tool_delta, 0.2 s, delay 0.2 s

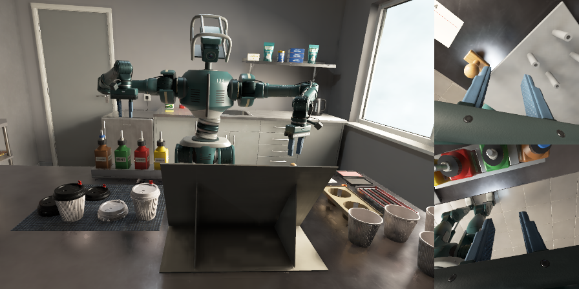R -413 204 1157, 0 100 0, -100 0 -7, 36. L 350 313 1041, -1 100 0, -83 -1 -56, 44. Base. Camera 467, 1 27 96, 100 -5 0

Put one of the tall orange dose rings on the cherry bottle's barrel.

R500500500 L564420506501500488500 B500500500
